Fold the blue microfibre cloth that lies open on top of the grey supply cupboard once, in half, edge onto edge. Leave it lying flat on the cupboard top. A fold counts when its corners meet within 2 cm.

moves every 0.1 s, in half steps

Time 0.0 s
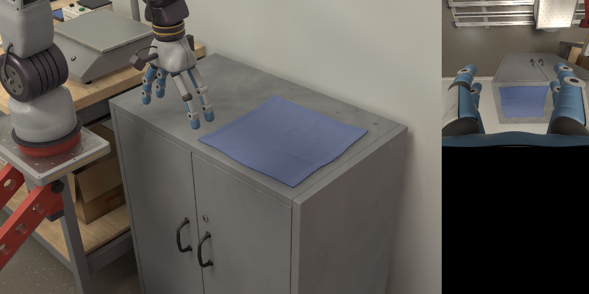C533 R470639511500600500430500571126t518426647i518574647m482574647r482426647e399543563

hold
B500495500
B500482500
B500466500
B500457500
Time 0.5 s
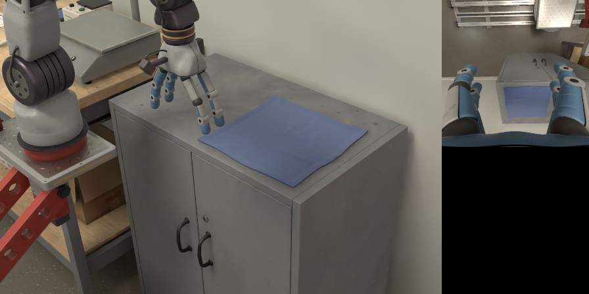C533 R477639505500600500430500571126t518426647i518574647m482574647r482426647e404543558

B500459500
B499470500
B499486500
hold
hold
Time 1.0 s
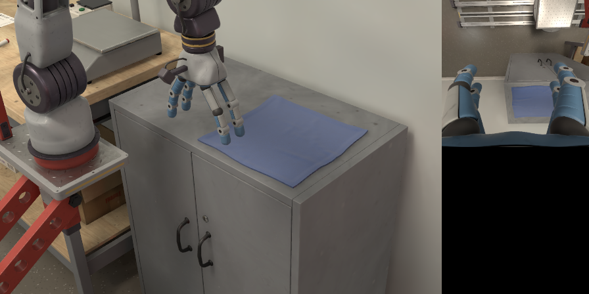C533 R484639497500600500430500571126t518426647i518574647m482574647r482426647e413543548

hold
hold
hold
R515504514t500502500i500499500m500499500r500501500
R530508529500500498500t500505500i500495500m500495500r500505500
R547514545t500508500i500492500m500492500r500508500
